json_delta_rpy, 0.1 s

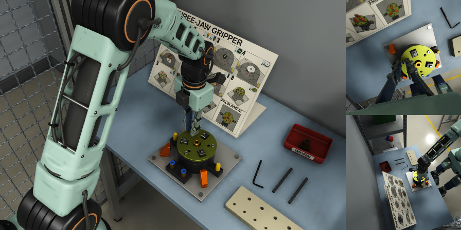R 486 71 107, 0 -1 -100, -14 -99 1, 16. Base. Camera -28 -317 867, 50 45 -74, 67 -74 1

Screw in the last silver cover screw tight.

{"arm": {"rotation": {"roll": -0.1, "pitch": 0.0, "yaw": 12.1}}}
